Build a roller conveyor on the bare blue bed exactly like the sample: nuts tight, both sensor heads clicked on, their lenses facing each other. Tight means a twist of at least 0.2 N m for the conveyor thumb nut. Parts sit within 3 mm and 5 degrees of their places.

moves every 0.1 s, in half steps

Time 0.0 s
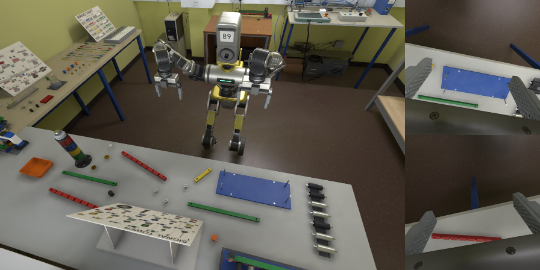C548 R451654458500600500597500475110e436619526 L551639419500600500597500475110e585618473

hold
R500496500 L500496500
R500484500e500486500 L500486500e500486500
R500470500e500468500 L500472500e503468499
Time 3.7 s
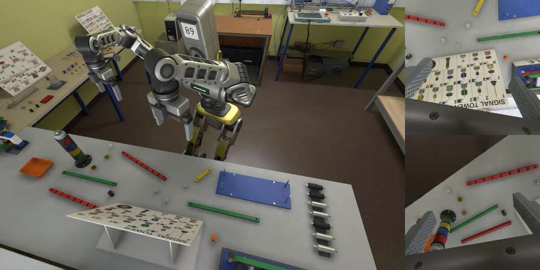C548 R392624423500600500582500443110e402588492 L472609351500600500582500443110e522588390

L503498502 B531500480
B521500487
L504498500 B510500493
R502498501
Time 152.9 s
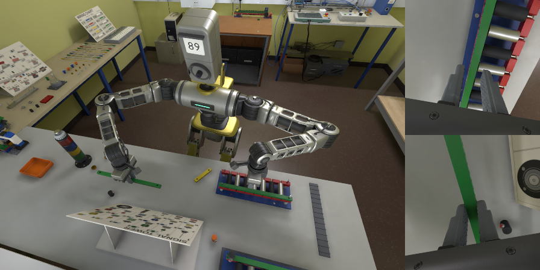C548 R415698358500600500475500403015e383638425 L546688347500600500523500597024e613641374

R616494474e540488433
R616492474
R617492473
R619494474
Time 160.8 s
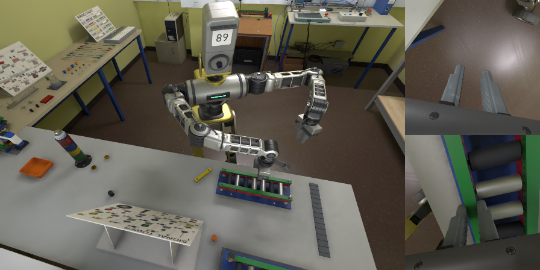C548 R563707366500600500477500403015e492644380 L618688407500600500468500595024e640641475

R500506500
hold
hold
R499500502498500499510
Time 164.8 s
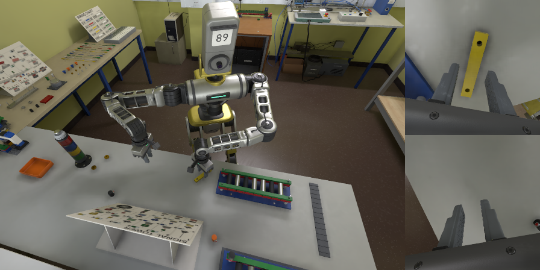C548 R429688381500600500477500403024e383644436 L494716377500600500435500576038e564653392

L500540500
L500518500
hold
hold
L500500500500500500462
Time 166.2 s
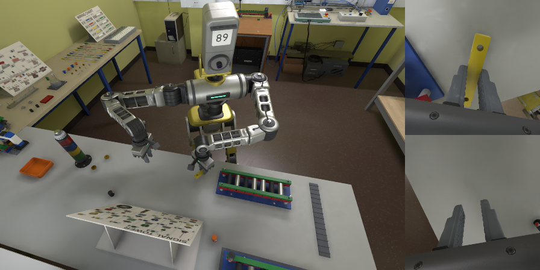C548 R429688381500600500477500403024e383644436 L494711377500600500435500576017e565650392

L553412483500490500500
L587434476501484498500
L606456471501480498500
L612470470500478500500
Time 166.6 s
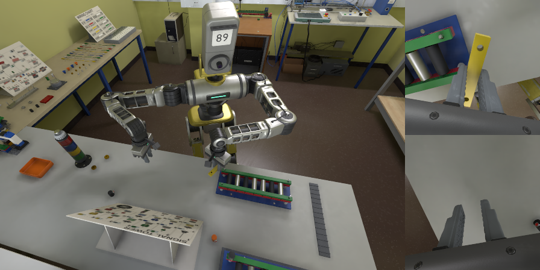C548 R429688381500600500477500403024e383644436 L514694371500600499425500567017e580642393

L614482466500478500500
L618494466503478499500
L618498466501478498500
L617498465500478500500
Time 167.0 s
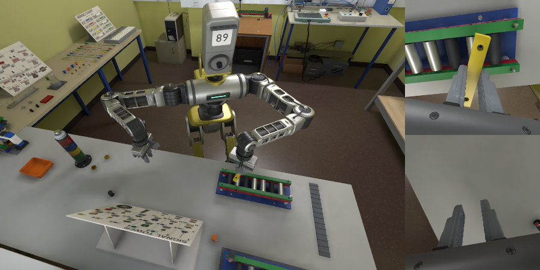C548 R429688381501600500477500403024e383644436 L537693364500600500416500555017e600641400

L617498465500478500500
L618498466501478498500
L619498465499478497500
L617498465498478499500
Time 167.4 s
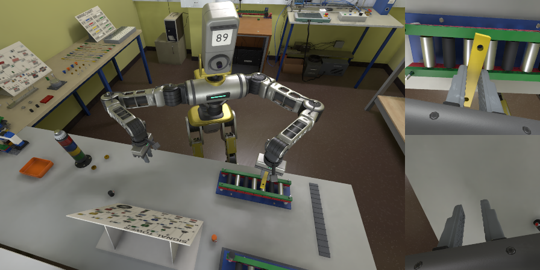C548 R429688381500600500477500403024e383644436 L567692356500600500407500538017e614641409

L613502468500478500500
L605510470500480500500
L579518478500484500500
L549520485498490499500
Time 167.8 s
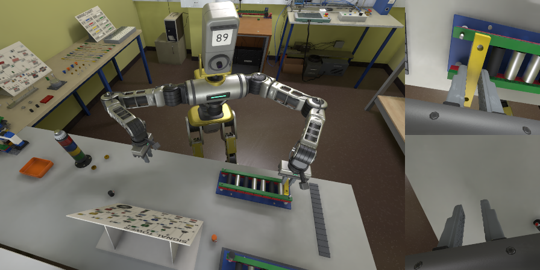C548 R429688381500600500477500403024e383644436 L586694351499600500403499525017e620642414

L523514493
hold
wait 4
L498498499
hold
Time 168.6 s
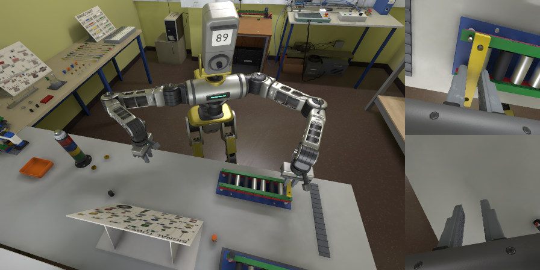C548 R429688381500600500477500403024e383644436 L589696349500600499403500524017e620643415

L498500499
hold
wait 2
L505502499
L513504498
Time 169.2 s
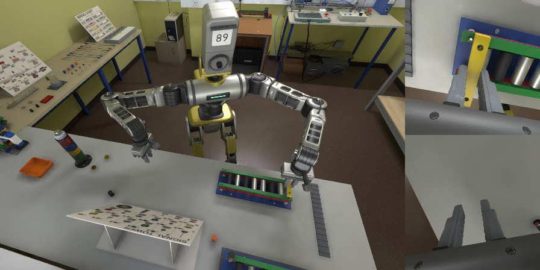C548 R429688381500600500477500403024e383644436 L589696349500600499403500524017e620643415

L515506498500498500500
L514506497
L508508498
L503508499
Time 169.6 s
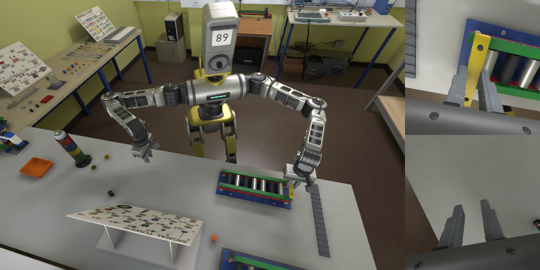C548 R429688381500600500477500403024e383644436 L592698349500600499403500523017e621644415

hold
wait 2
L500502500
L500504500
L500506500
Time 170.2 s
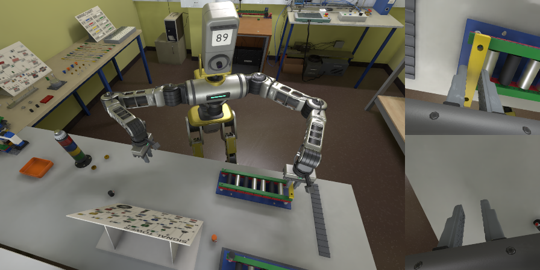C548 R429688381500600500477500403024e383644436 L592699349500600499403500523017e621644415

L500508500
L499510502
L499510502
hold
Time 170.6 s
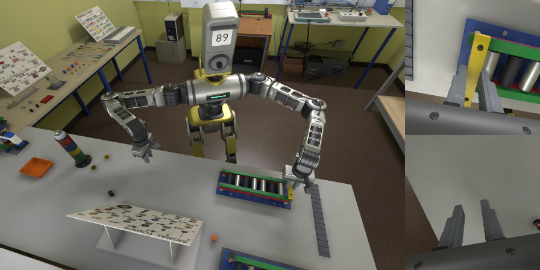C548 R429688381500600500477500403024e383644436 L592701349500600499403500523017e621645415

hold
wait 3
L503500499
hold
hold
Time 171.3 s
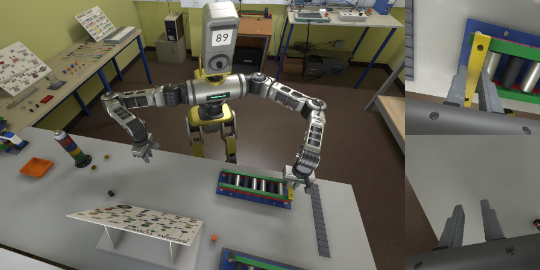C548 R429688381500600500477500403024e383644436 L592701349500600499403500523017e621645415

hold
L500510500
L500520500
L500522500
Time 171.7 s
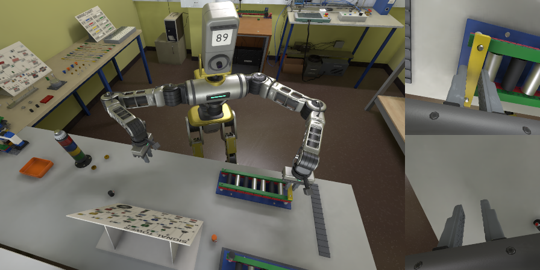C548 R429688381500600500477500403024e383644436 L592704349500600499403500523017e621646415

L500518500
hold
hold
hold
L500500500500500500513
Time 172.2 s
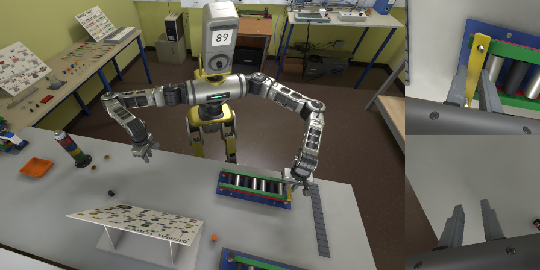C548 R429688381500600500477500403024e383644436 L592705349500600499403500523017e621647415

hold
hold
hold
R488502500 L499490502
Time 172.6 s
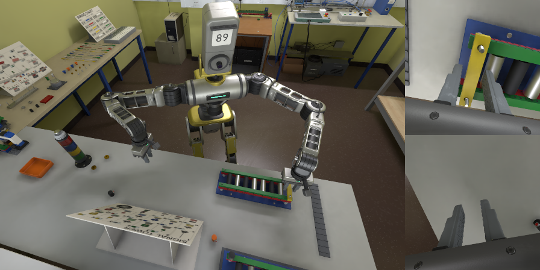C548 R429688381500600500477500403024e383644436 L592705349500600499403500523030e621647415

R470506503500502500500 L500472507
R443514505500504500519 L503460530
R413520508500506500500e500516558 L507456565
R395524511500506500500e502520567 L511462593
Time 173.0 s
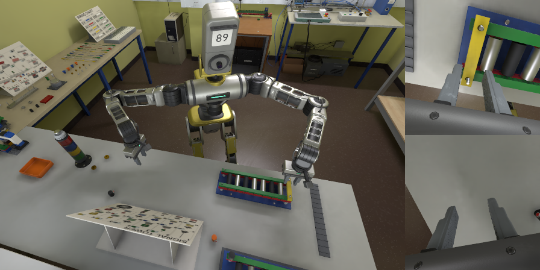C548 R420690382501600500475500403043e383646445 L592699354500600499403500523030e626644421

R387526513499506502500e505518561 L514472609
R382526513501506503500e505508550 L512478615
R382526513502506501500e505508538 L513480618
R383528511500506500500 L512478615
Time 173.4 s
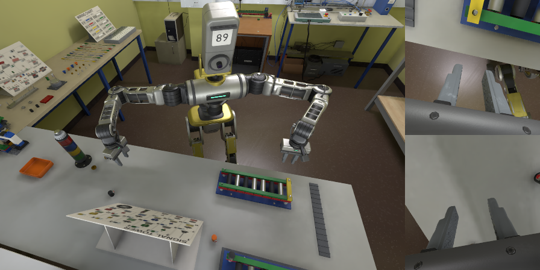C548 R391697385501600500469501405043e384648457 L596692381500600499403501523030e636642441

R383528511499508502500 L513478610
R383526511499508502500e501502503 L511484593
R382526510499506502500e499504490 L506488567
R384526510501506503500e496498479 L504492540
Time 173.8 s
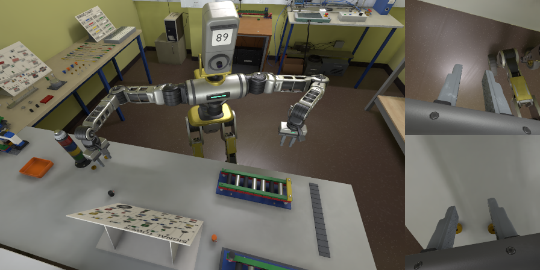C548 R365703388501600500464500407043e384649458 L598688401500600499403500523030e641641459

R389526510501506503500e494492468 L501498517
R405522506499506502500e496498467 L501502503503500499500
R431514503
R460508501 L500500500
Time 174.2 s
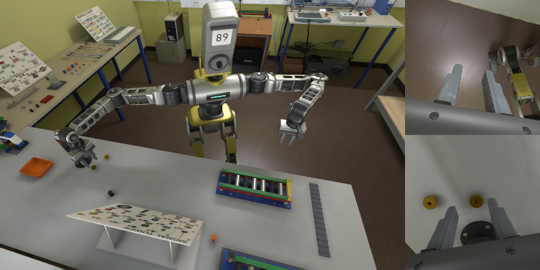C548 R344708390501600500460500408043e383648451 L598688403500600500403501523030e641641461

hold
hold
R499498497
hold
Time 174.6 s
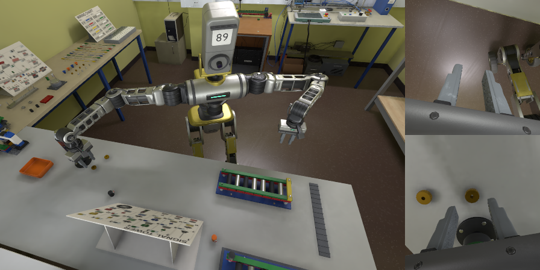C548 R342708390500600500460500408043e383648450 L598688403500600500403500523030e641641461

hold
R500514500
R500530500
R500542500
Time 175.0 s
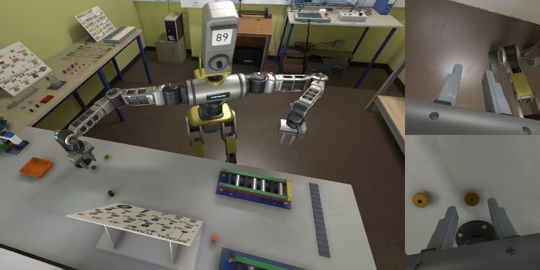C548 R342711390500600500460500408043e383648450 L598688403500600500403500523030e641641461

R501546498
R500540500
R500530500
R500516500
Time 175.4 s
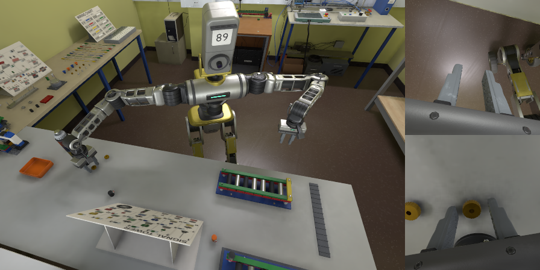C548 R342720390500600500460500408043e383648448 L598688403500600500403500523030e641641461

hold
hold
R500500500500502500460
R500500500500502500460
R500500500500500500461
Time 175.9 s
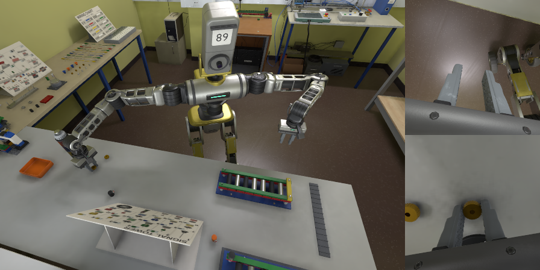C548 R342721390500600500460500409024e383648447 L598688403500600500403500523030e641641461

hold
hold
hold
R500478500
R503452499e500504512
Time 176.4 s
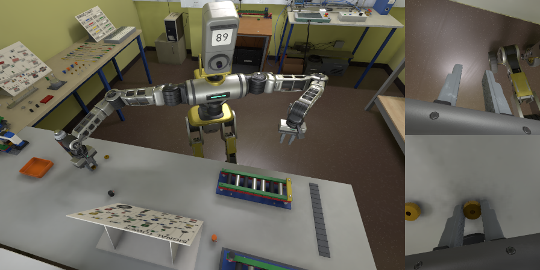C548 R342719390500600500460500408023e383648448 L598688403500600500403500523030e641641461

R519428493e502502520
R541418483e499496513
R574442470e499494509
R603476457e501502503
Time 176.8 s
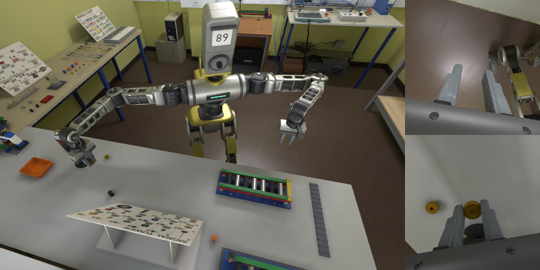C548 R352704386500600499460499408023e383647452 L598688403500600500403500523030e641641461

R616492451
R619494450
R619494450
R619494450
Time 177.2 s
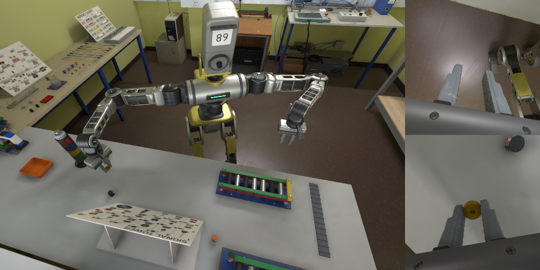C548 R377702376499600500460500408023e383646448 L598688403500600500403500523030e641641461

R619494450
R618494452
R616494451
R616494451
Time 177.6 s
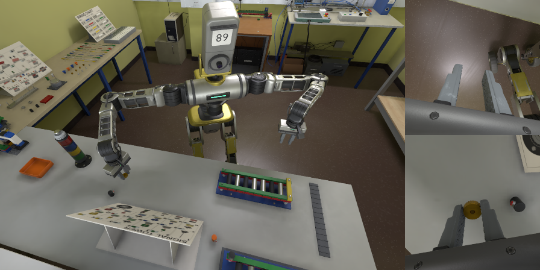C548 R403701365499600500460500408023e383643434 L598688403500600500403500523030e641641461

R615492453
R615492453
R616492451e535478407 Le500502500
R616494451e544478408
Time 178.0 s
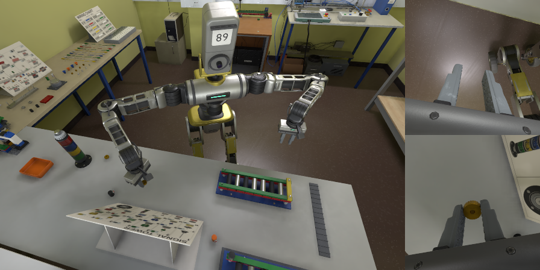C548 R429699354499600500460500408023e390640414 L598688403500600500403500523030e641641461

R616492451e557478406
R613494452e531488449 Le499494502
R612492453e571484417
R606494456
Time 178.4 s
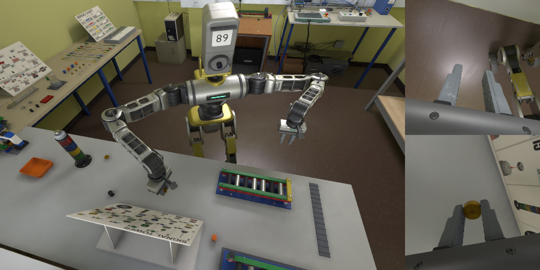C548 R455698343500600500460500408023e404636394 L598688403501600500403501523030e641640461

R585494465
R556498478
R526498488
hold
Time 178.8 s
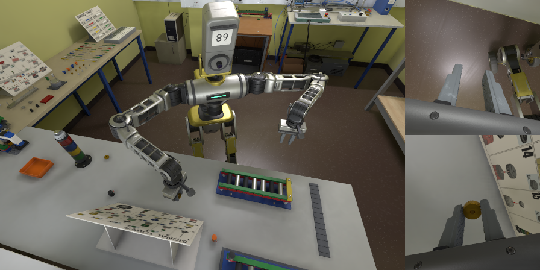C548 R468697338500600500460500408023e414635385 L598688403500600500403500523030e641640461

hold
hold
hold
hold
B497500504
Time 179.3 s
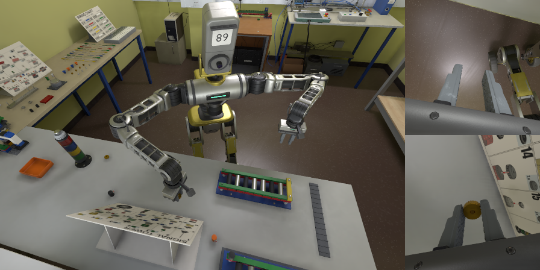C548 R468697338500600500460500408023e414635385 L598688403500600500403500523030e641640461

B489500517
B478499535
R502496504 L502500504 B469499550
R503496502 B463498558
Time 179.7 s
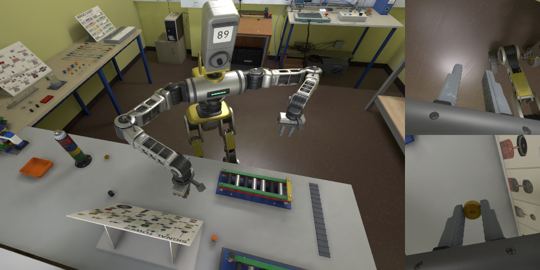C548 R479697343500600500469500405023e421635384 L602688421500600500401500513030e639640482

L501500503 B462498560
B466498554
B474499543
B484499527
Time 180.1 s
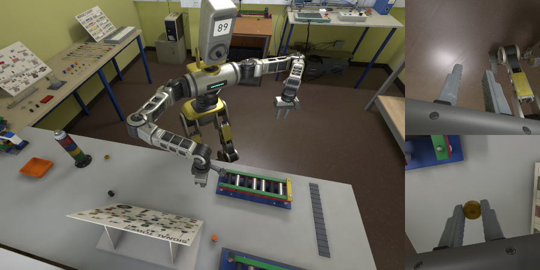C548 R496696354500600500485500401023e432635385 L604688452500600500400500497030e630640518

R498502499 L500500496 B496500512
R497502498 L499500495 B511500513
R499502497 B526501528
L503502499 B538501545
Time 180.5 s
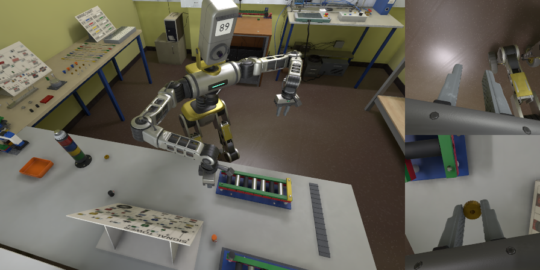C548 R505696351500600500491500400023e439635378 L608688454501600500400501491030e630640522

R505502499 B546502556
B548503560
B545503556
B536502546
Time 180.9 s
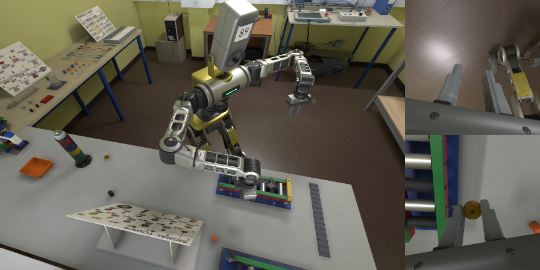C548 R542697336500600500509500400023e472635351 L624688456500600500404500474030e634640527

B524501531
hold
R495498501 L498500499
hold
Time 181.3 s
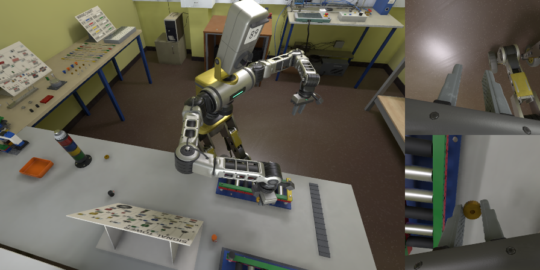C548 R553697333500600500514500401023e482635345 L629688457500600500405500468030e635640529

L500500500
R503500499
hold
hold
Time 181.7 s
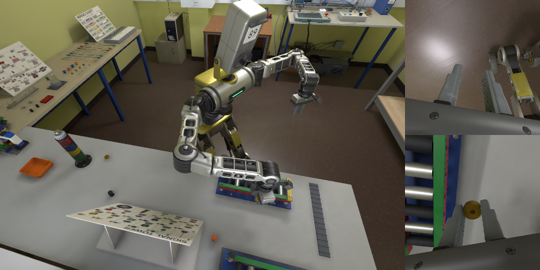C548 R552697333500600500514500401023e482635345 L629688457500600500405500468030e635640529

hold
R508500502500484500500
R517498503500466500500
R528496503500444500500
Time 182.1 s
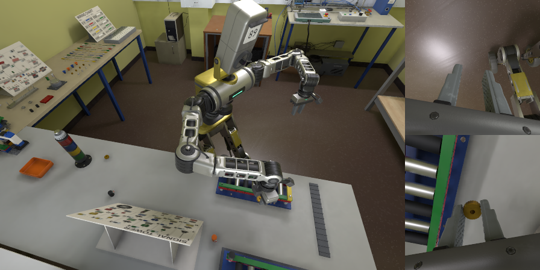C548 R555696333500600500532500405023e483635345 L629688457500600500405500468030e635640529

R536496506500426500500
R541494506500418500500
R543494507500414500500
R544496508500412500500
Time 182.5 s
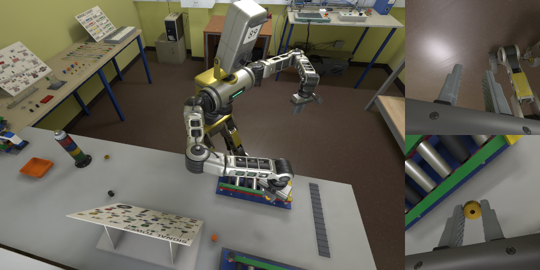C548 R563695335500600500577500436023e492635345 L629688457500600500405500468030e635640529

R543496507500412500500
R543494507500414500500e538494507
R543494507498414499500
R544494505498412499500
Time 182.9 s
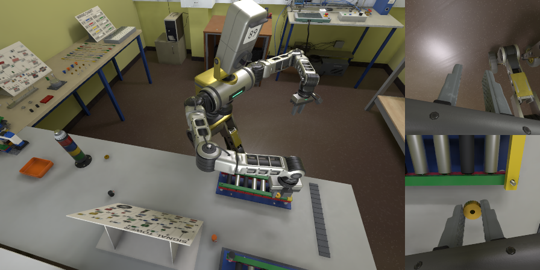C548 R574694336500600500600500506023e501635346 L629688457500600500405500468030e635640529

R543496507500412500500
R543494507500412500500
R543494507500412500500
R543496507500414500500
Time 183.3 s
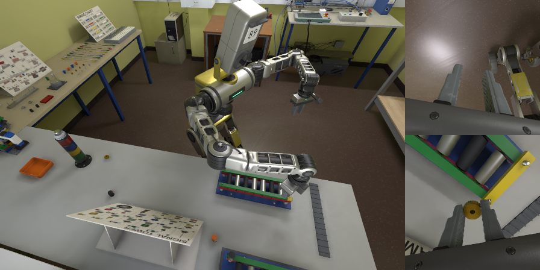C548 R582693338500600500579500561023e511636349 L629688457500600500405500468030e635640529

R541496506500420500500
R530496504498438499500
R520498502498458499500
R511498502500478500500
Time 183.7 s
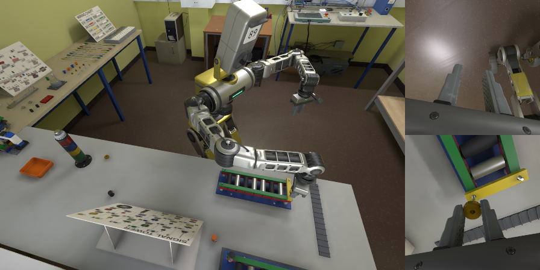C548 R589693339500600500540500592023e518637351 L629688457500600500405500468030e635640529

hold
hold
hold
R498514499
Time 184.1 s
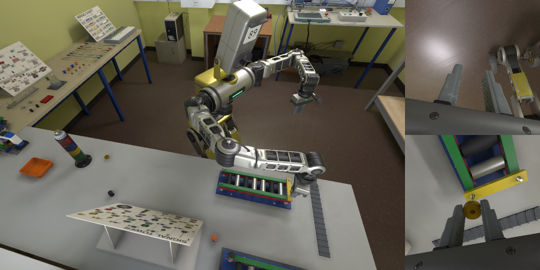C548 R590693339500600500539500592023e518637352 L629688457500600500405500468030e635640529

R499528502
R499530502
R500522500
R500516500
